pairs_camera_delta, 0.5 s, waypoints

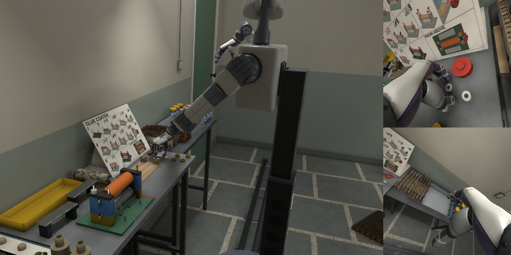R 202 -394 1881, -4 95 30, -91 -15 38, 96, tips 15 -12 123, 21 106 124, 4 106 125, -13 107 122, -28 104 102. L -181 154 1762, -5 95 30, 97 -2 24, 35, tips 15 -22 124, 24 -72 125, 6 -72 125, -10 -40 66, -21 -39 60. Base. Camera 701, 4 -95 -30

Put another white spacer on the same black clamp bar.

R: position x=+0 y=+0 z=+0 | L: position x=+0 y=+0 z=+0 grip=-24 thumb thumb_x=+0 thumb_y=-12 thumb_z=+0 index index_x=+0 index_y=+12 index_z=+0 middle middle_x=+0 middle_y=+11 middle_z=+0 ring ring_x=+0 ring_y=+0 ring_z=+0 little little_x=+1 little_y=+0 little_z=+0 | base forward=+0 left=+0 turn_left=+0.0
